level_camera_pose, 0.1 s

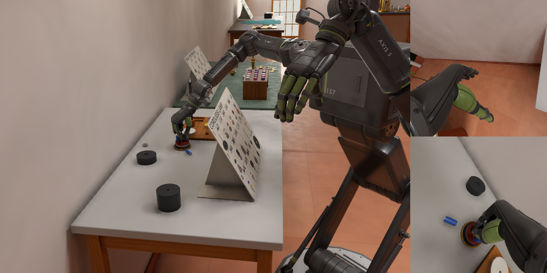R -117 654 1517, 1 100 1, -94 2 -34, 0, tips 16 38 124, 17 51 125, 6 44 67, -10 41 60, -21 40 55. L 189 273 769, 0 100 0, 82 0 58, 96, tips 15 12 123, 21 -106 124, 4 -106 125, -13 -107 122, -28 -104 102. Base. Camera 708, -1 40 92, 100 3 0
R471664629501600501406502466000t500500500i500500500m500500500r500500500l500500500 L547568442500600500582500558096t500500500i500500500m500500500r500500500l500500500 B500500500

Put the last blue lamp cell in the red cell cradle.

R471660629502600501406502465000t500502499i500498499
